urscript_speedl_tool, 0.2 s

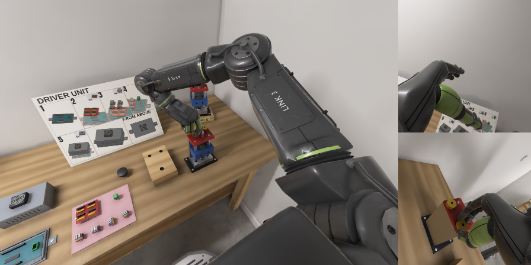R -28 405 408, 11 99 -4, 93 -12 -35, 16, tips 14 31 124, 23 62 125, 6 62 125, -10 40 59, -21 40 53. L -348 -24 155, 25 41 88, 84 37 -41, 96, tips 15 12 123, 21 -106 124, 4 -106 125, -13 -107 122, -28 -104 102. Base. Head -29 45. Camera 583, 0 71 70, 100 0 0

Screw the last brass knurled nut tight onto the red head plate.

speedl(in_tool([0.000, 0.002, 0.000, -0.03, -0.25, 2.21]), a=5) # right
rq_move(252) # right
set_thumb([0.000, 0.000, 0.000]) # right
set_index([0.000, 0.000, 0.000]) # right
set_middle([0.000, 0.000, 0.000]) # right
set_ring([0.000, 0.004, -0.008]) # right
set_little([-0.001, 0.004, -0.006]) # right
speedl(in_tool([0.003, 0.003, 0.001, 0.00, 0.00, 0.00]), a=5) # left
rq_move(0) # left
set_thumb([0.000, 0.000, 0.000]) # left
set_index([0.000, 0.000, 0.000]) # left
set_middle([0.000, 0.000, 0.000]) # left
set_ring([0.000, 0.000, 0.000]) # left
set_little([0.000, 0.000, 0.000]) # left
set_base([0.000, 0.000, 0.00])
set_head([0.00, 0.00])
